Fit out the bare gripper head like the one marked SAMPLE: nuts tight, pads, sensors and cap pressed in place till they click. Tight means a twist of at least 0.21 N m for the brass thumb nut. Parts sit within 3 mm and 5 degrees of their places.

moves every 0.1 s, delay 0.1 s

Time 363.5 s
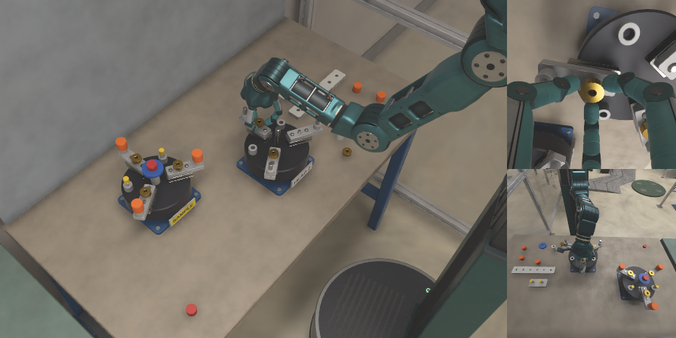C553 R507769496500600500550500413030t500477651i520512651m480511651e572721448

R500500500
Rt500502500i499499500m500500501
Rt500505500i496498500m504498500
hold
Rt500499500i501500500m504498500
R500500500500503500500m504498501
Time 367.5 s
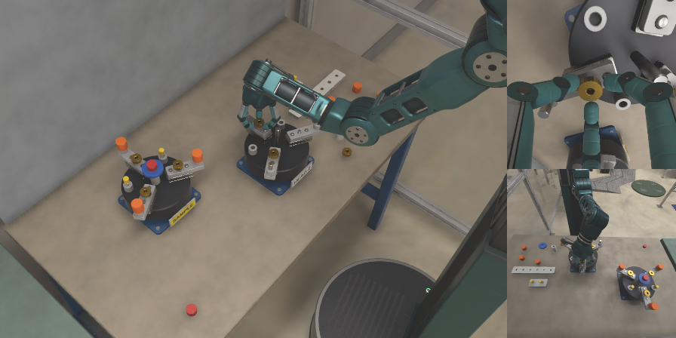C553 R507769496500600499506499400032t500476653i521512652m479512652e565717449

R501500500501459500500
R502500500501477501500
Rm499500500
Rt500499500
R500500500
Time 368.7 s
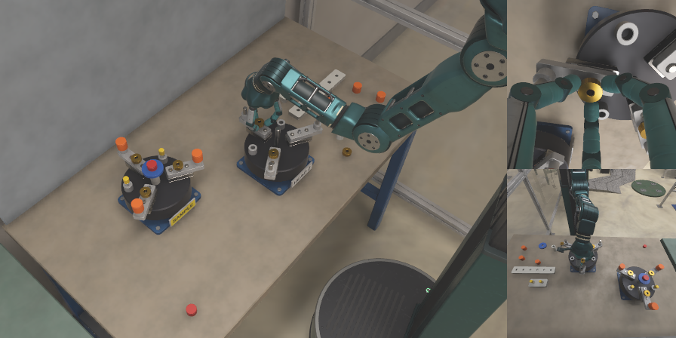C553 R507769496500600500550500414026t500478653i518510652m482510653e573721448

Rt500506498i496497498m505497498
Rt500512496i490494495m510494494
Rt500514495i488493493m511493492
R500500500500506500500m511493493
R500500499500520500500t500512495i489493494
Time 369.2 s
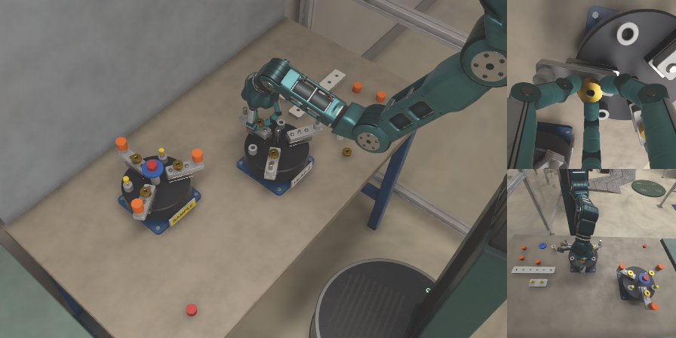C553 R507770496500600500550500413022t500479653i517510652m484509652e573721448

R500500499500532500500m512493494
R500500500500537500500t500513495i488493494m513492493
R500500500499539499500t500514494i487492493m514491492
R500500500499539499500i487491493m514491492
R501500500500538499500i486491493m515491492
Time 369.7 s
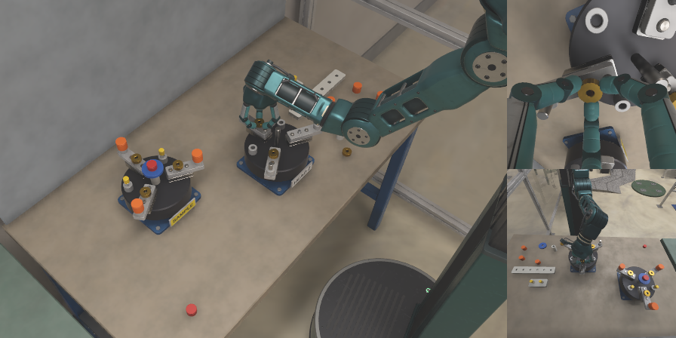C553 R507770496500600500492500400022t500479653i516509652m484509652e566718449

R501500500500538500500t500514494m515491492
R501500499500538500500
R501499499500538500500
R501499500500532499500i486491492m516490491
R501499500499518499500
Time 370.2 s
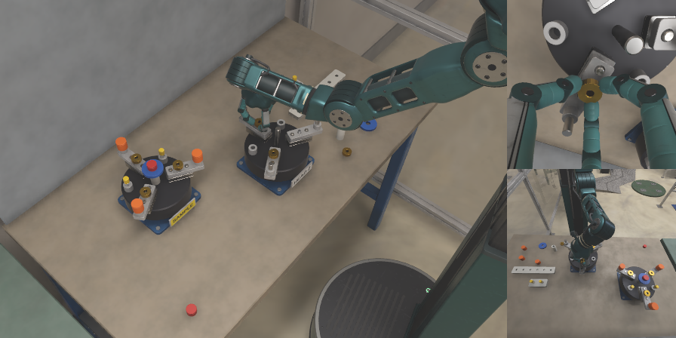C553 R507770496499600501431500428022t500479652i516509652m484509652e555709453

hold
R502499499
hold
R502499499500500500500
hold
hold
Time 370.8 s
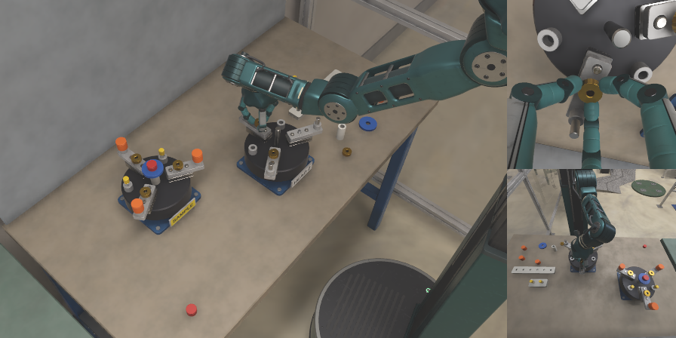C553 R507770496500600501423501436022t500479652i516509652m484509652e552705455

R501499499500500500500i486491492m516489491
Ri486491492m516489491
Ri486491492m516489491
Ri486491492m516489491
Rt500510496i490494495m511492494
Rt500503499i497498499m503498499
Rt500499500i501500500m499500500
Rt500499500i501501500m499501500
Rt500498500i502501500
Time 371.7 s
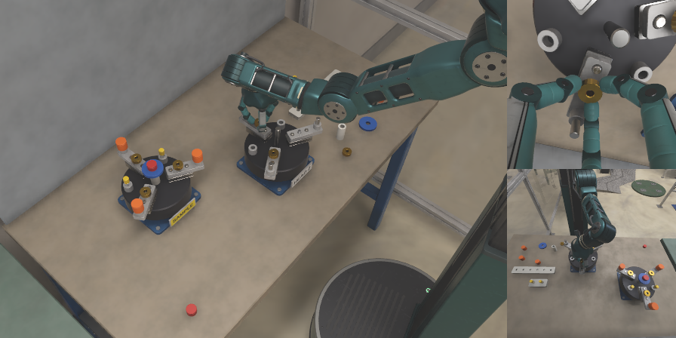C553 R507769496501600501423501436024t500478653i517510652m482510653e552705455

Rt500497500i502501500m499500499
Ri503501500m499501499
Rt500499500
hold
Rm499501500
R500500500500495500500i501501500
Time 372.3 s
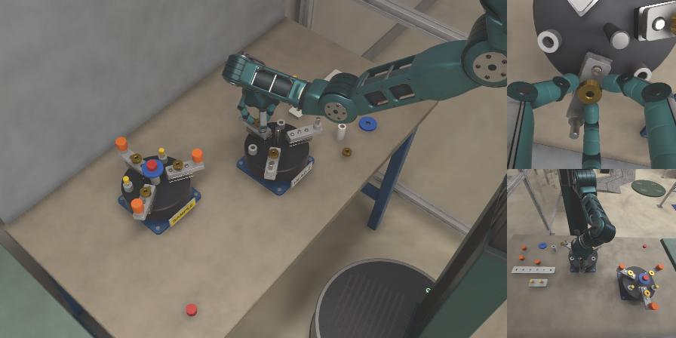C553 R507769496500600501423501436031t500475653i520511652m480512652e552705455

R500500500499478501500
R500501500499461500500
R501501499500453500500
R500500499500452500500
R501500500500452501500
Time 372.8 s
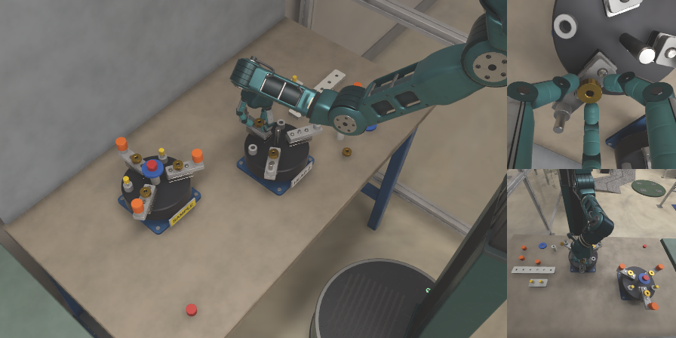C553 R507770496500600499461500408032t500475653i521512652m479512652e559712451

R501500501500452501500i501500500
R501501501501453500500
R500500501501457500500
R501500500500473501500
R502501501
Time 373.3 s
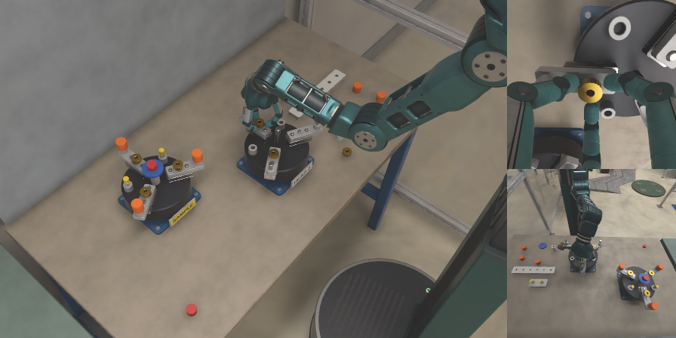C553 R507770496501600500543500410033t500475653i521512652m479512652e571721448

R501501500500499500500
hold
hold
Rt500502499
Rt500506499i496498500m504498500
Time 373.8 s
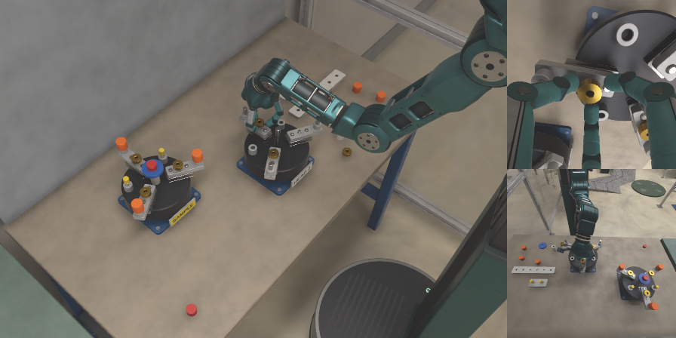C553 R507770496500600500551500414033t500475653i521512652m479512652e573721448

hold
Rt500499500m504498500
Rt500499500i496498500m504497500
Ri496498500m501500500
Ri499500500
R500500500500510500500t500505498i495497497m506497497
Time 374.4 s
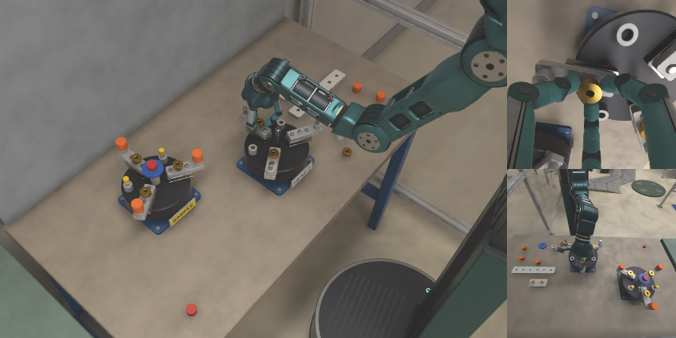C553 R507770496500600500551500414026t500476653i517510653m483510653e573721448

R500500500500525500500t500510496i491495495m511493494
R500500500500535500500t500508497i492496496m510494495
R500500500500538500500t500509497i491495496m510494495
R500499500500538500500t500509496i490494495m511493494
R500499500500538499500
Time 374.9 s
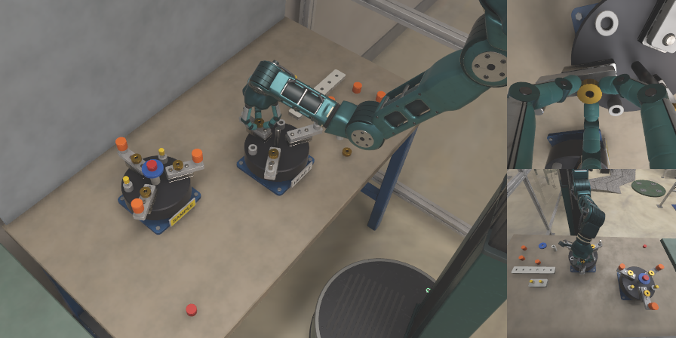C553 R507770496500600500509500400023t500478652i516509652m484510652e568719448

R501499501500538499500t500510496m512493494
R501499500500538500500
R501499500500538500500i489494495m513492494
R501499500500538499500t500511495i488493493m514491492
R502499500500529499500
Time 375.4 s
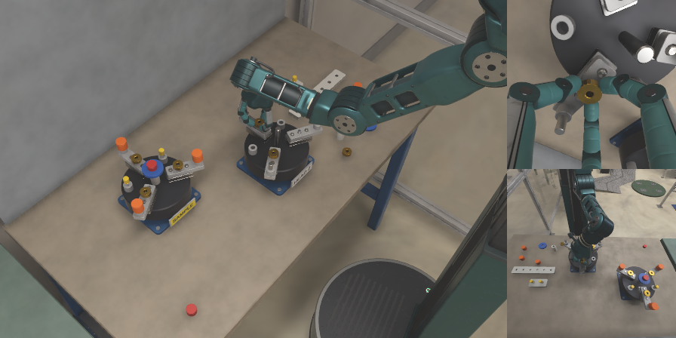C553 R507770496499600500443500418023t500478652i516509652m483510652e557710452

R502499500500514500500t500512494i486492492m516490491
Rt500512495
hold
R501499500500500500500
hold
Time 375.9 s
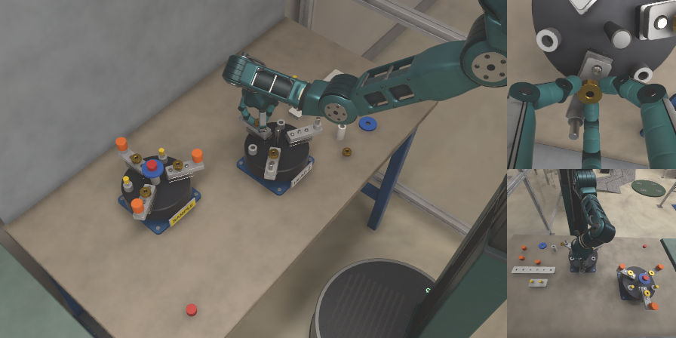C553 R507770496500600501423500436022t500479652i516509651m483510652e553705455

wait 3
Rt500507497i492496496m509495495
Rt500501500i499500500m501499500
Rt500499500i501500500m499500500
Rt500498500i501501500m499501500
Rt500498499i501501499m499501499
Rt500498500
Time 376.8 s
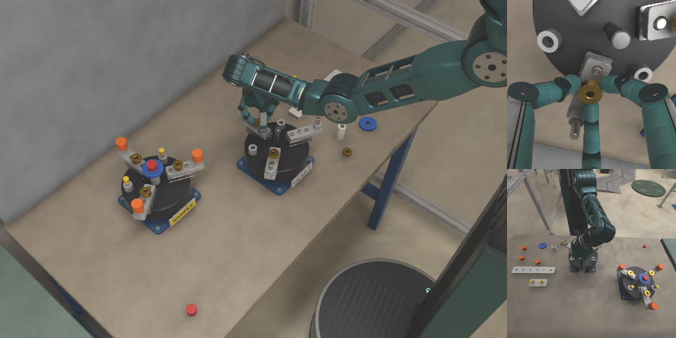C553 R507770496500600501423501436027t500477652i517510652m481511653e552705455

R500500500t500501500
Rt500501500
R500500500499491500500
R500500500499472500500
R501500499500458500500
R501500499500453500500
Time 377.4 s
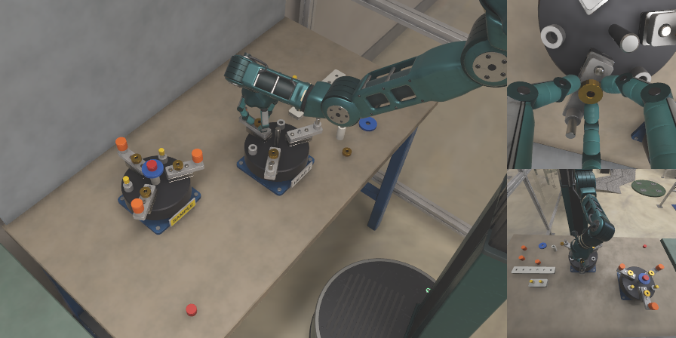C553 R507770496500600500436500424028t500477652i518510651m481511652e555708454

R501500500500452500500i502501500m499501500
R501500500500452501500
R501500500500452501500
R500500500501452500500
R500500500501461500500
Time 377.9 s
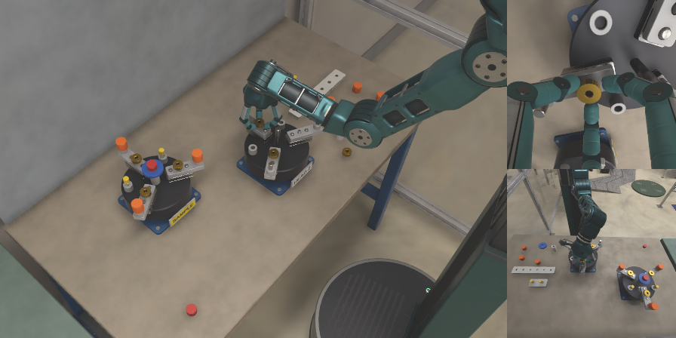C553 R507770496500600499517499401030t500476652i520511651m480512652e568719448

R501500501500480501500
R502500501500494501500
hold
hold
Rt500501501i501500502m501500501
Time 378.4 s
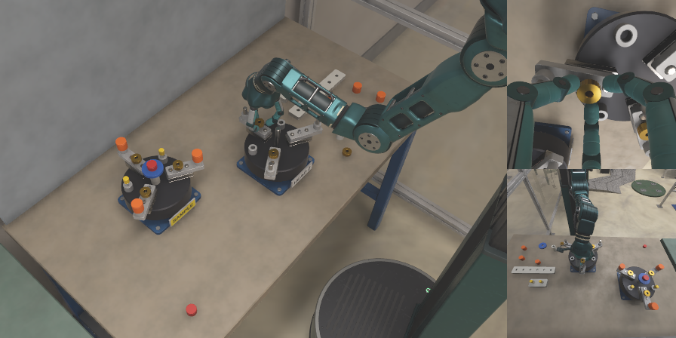C553 R508770496500600500551500414030t500476652i520511651m480512652e573722448

Rt500504501i498499502m503498501
R500500500i497499501
Rt500499500i495497500m505497500
Rt500499499i495497499m501499499
Ri495497500
R500500500500502500500t500502499i499499499m502499499
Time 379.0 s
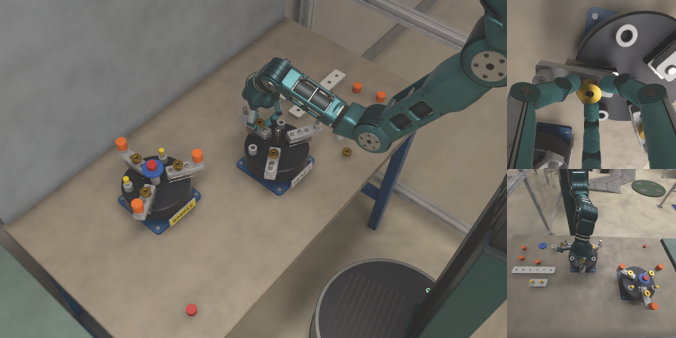C553 R508770496500600500550500414026t500477653i517510653m482510653e573722448

R500500500500514500500t500507498i494497497m508495497
R500500500500528500500t500511496i490494494m513492494
R499500500500536500500i489494494m514492494
R500499500500538499500
R500499500500539499500
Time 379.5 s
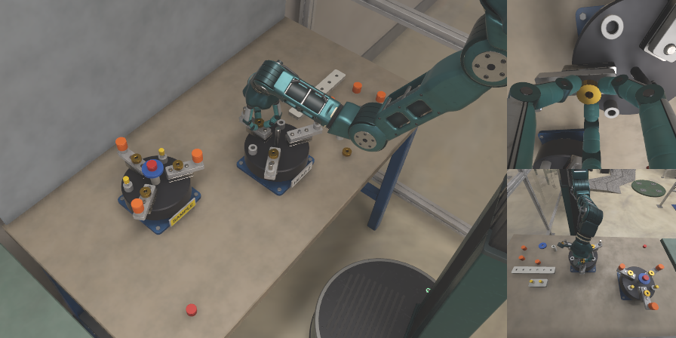C553 R508770496499600500519500402022t500479652i515509652m483510652e569720448

R500499501500539500500t500511496i488493494m514491493
R500499501500538500500
R501499501500538500500t500512495i486492492m516490491
R501499501500538499500t500513494i485491491m518489490
R501499502500537499500
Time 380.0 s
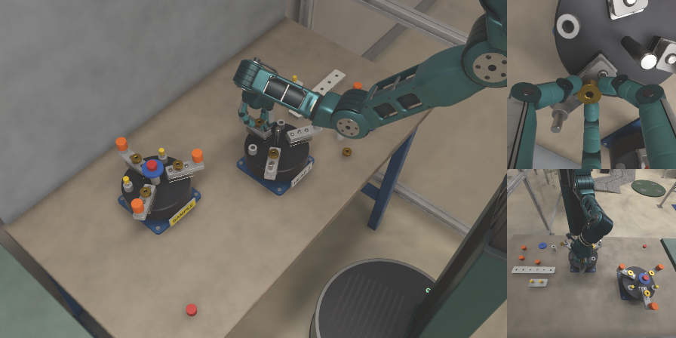C553 R507770496499600500451500413022t500479652i515508652m483510653e559712451

R502499502500524500500m518489490
R502499502499510500500
hold
hold
R501500501500500500500
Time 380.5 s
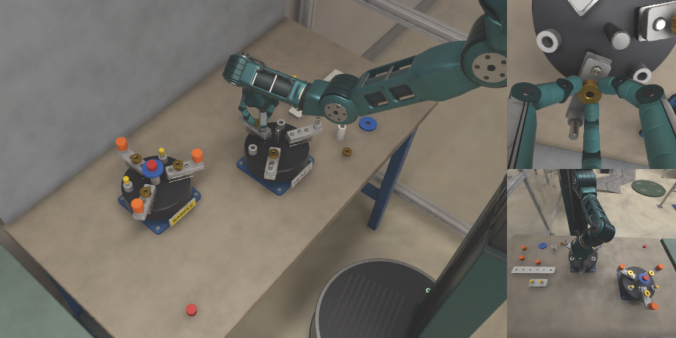C553 R507770496500600500424500436022t500479652i515508652m483510653e553705455

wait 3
Rt500511495i486493492m516490491
Rt500505498i493497497m507496497
Rt500499500i501500500m500500501
Rm499500500
R501500501t500498500i501501500m499501500
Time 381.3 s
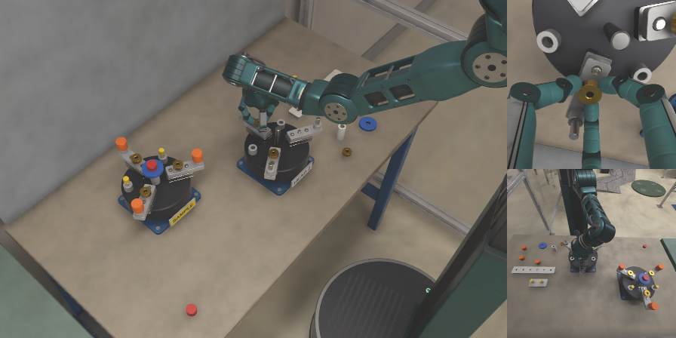C553 R507770496500600500423500436025t500478652i516509652m481511654e552705455

Rt500498500i501501500m499501499
Rt500497500i502501499m498501499
Rt500499500
hold
Ri503502500
R500500499500499500500
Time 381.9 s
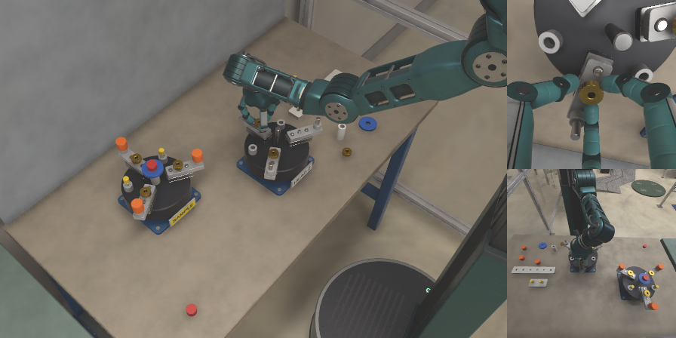C553 R507770496500600500423500436030t500476652i519511652m479512653e552705455

R500500500500486500500i502501501
R501500500500467500500t500499500
R502500500500455500500
R501500499500452500500
R500500500500453500500
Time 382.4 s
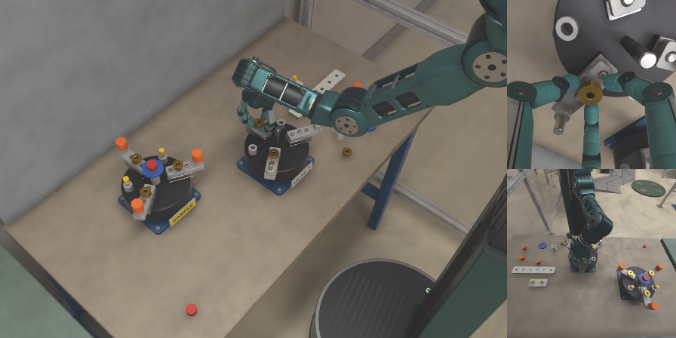C553 R508770496500600500462500407033t500475652i521512653m478512653e559712451

R500500500500452500500
R500500500500452501500
R501500500500453501500
R502500501501467501500
R502500502501485500500
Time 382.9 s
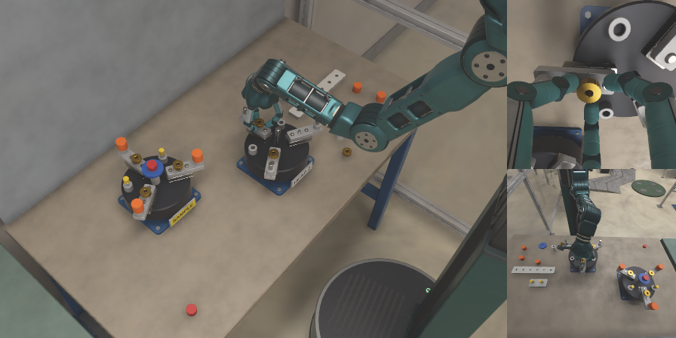C553 R507770496500600500545500410033t500475652i521512653m478512653e571721448

hold
R500500501
hold
hold
Rt500501500i499499500m501499500
Rt500505500i495497500m505497500
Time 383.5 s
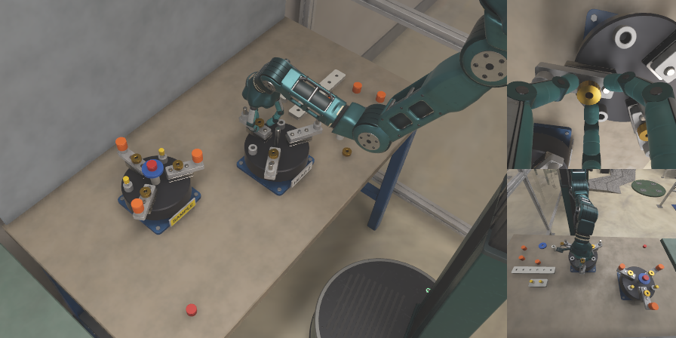C553 R508770497500600500550500414033t500475652i521512653m478512653e573721448

hold
Rt500505500i495497500m501500500
Rt500499500i495497500
R500501500500511500500i495497500
R500501499499526500500t500502499i499499499m503498499
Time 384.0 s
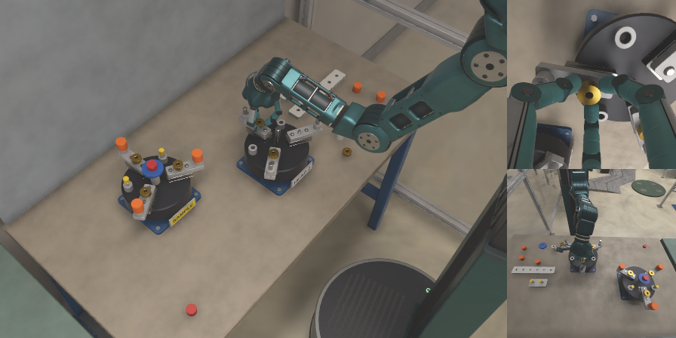C553 R508770497500600500549500413026t500478653i515509653m479512653e573721448

R499500499500536500500t500508497i493496496m510494496
R499500500500538500500t500513495i487493492m516491493
R499500501500538500500t500515494i484491490m518490490
R499499501500538500500
R499499502501539500500
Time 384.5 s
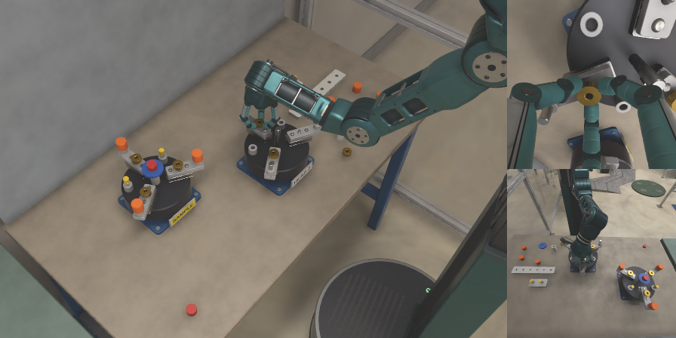C553 R508770496500600499487499401022t500480652i513508652m481511653e566717449

R500499502500539499500
R500499502500538499500
R500499502500538500500
R501499503500527500500
R501499503500513500500
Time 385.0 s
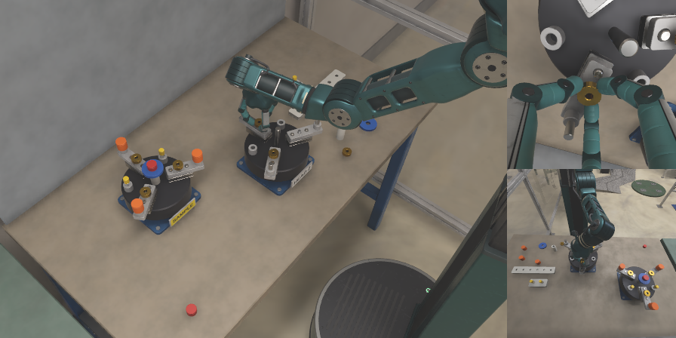C553 R508770496500600500427500431021t500480652i514508652m481511652e555708454

hold
Ri484491491m518491491
R501500501m518491491
Rm518491491
Ri484492491m518491491
Ri484492491m518491491
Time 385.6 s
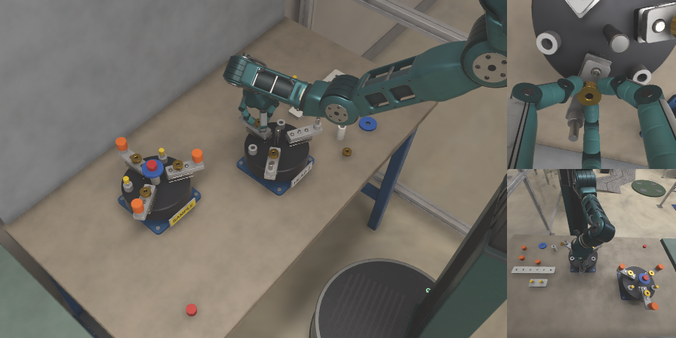C553 R507770496500600501423500436021t500480652i514508652m481511652e553706455

Ri484492491m518492491
Rt500506497i492496496m510496496
Rt500501500i499500500m501500500
Rt500499500i501500500m499500500
Rt500498500i501501500m499501500
Ri501501499m499501499
Rt500497499i502501499m498501499
Rt500498500
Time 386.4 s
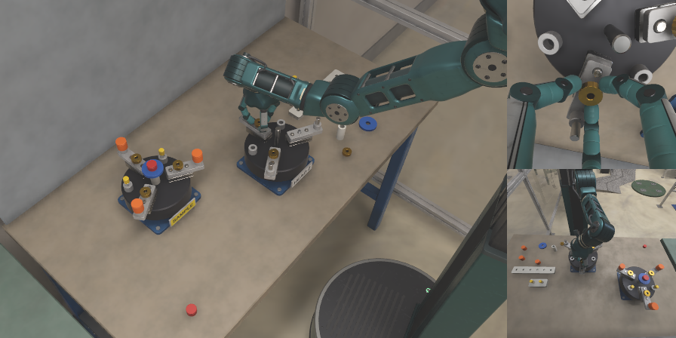C553 R508770496500600500423500436027t500478652i516509653m479512653e553706455

Ri502501500
R500500500500489500500i501500500
R500499501500470500500i503502500m501499500
R500499501500457500500t500499500
R501499501500453500500
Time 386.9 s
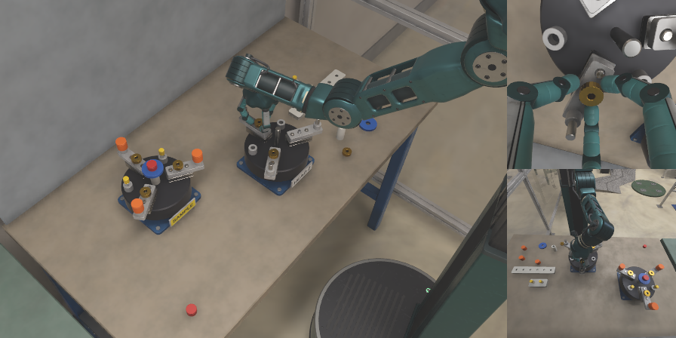C553 R508770496500600500437500422031t500476652i518511652m477513652e556709453

R501500500500452500500
R501500500500452500500
R500500500500452500500
R500500501500452501500
R500500501501463501500
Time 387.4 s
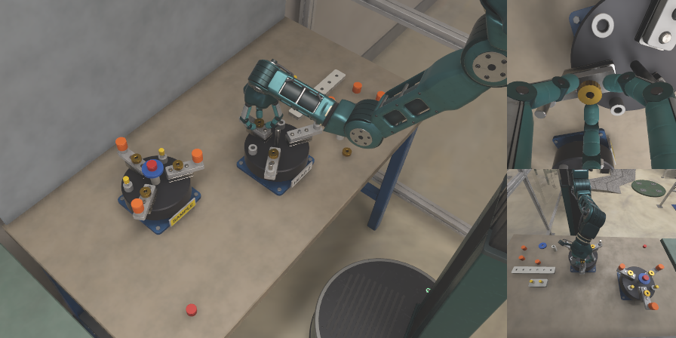C553 R508770496501600499519499402033t500475652i521512652m478513652e569719448

R500500502501482500500
R500500501500495500500
hold
hold
Rt500502500i499499500m502499500
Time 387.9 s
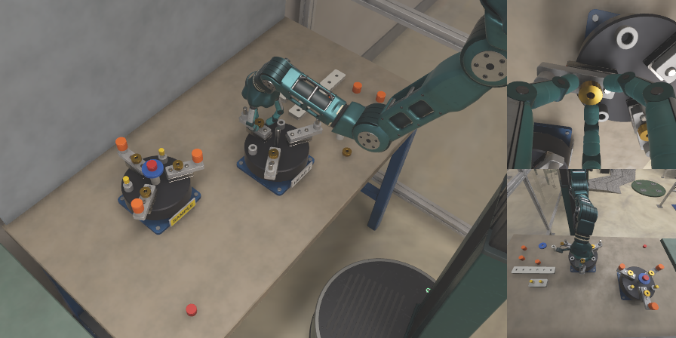C553 R508770497500600500551500414033t500475652i521512652m478512652e573721448

Rt500505500i497498500m504498500
hold
Rt500505500i497498500m499500500
Rt500500501i497498501
Rt500499500i497498501
